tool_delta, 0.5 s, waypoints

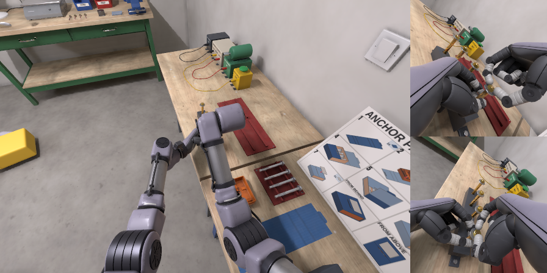R 47 559 457, -1 100 0, -7 0 100, 1, tips 15 34 108, 22 57 110, 5 43 64, -12 41 57, -27 39 52. L 45 585 456, 99 15 2, 2 0 -100, 2, tips 14 -38 124, 21 -55 125, 5 -56 125, -12 -43 56, -28 -40 51. Base. Head -16 52. Camera 1457, 0 78 62, 100 0 0

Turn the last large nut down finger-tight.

R504495502500499613499t502508496i499489494m500501499r500502499l500500500 L498500494500500500498t502485494i500507497m500511494r500500500l500500500 B500500500
